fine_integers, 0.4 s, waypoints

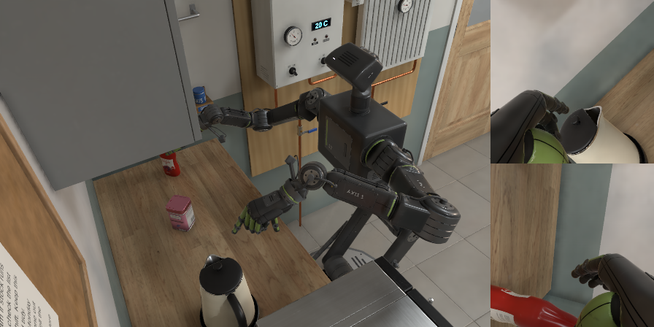R 615 -411 1089, 46 -64 -62, 82 58 1, 94, tips 15 -8 124, 21 101 125, 4 101 126, -12 102 122, -28 101 104. L 524 272 1220, 27 -3 -96, -95 14 -27, 72, tips 15 13 123, 15 -106 124, 6 -44 74, -10 -40 66, -22 -39 59. Base. Camera 735 930 2002, -23 -75 -62, -93 36 -9
61480,-41109,108901,10544,20236,-5005,9383,1510,-756,12443,2100,10112,12520,379,10141,12563,-1238,10170,12171,-2759,10108,10402,52414,27206,121990,-19295,22248,-3005,7235,1544,1273,12267,1517,-10570,12366,610,-4354,7424,-953,-3990,6605,-2165,-3897,5941,0,0,0

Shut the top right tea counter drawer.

62889,-43641,106698,9901,20530,-4721,9177,1514,-502,12497,2100,9914,12569,422,10135,12536,-1243,10151,12174,-2756,10200,10379,52420,27172,121994,-19299,22250,-3013,7190,1546,1282,12283,1510,-10575,12394,655,-4386,7419,-966,-3983,6548,-2152,-3891,5939,0,-1,4
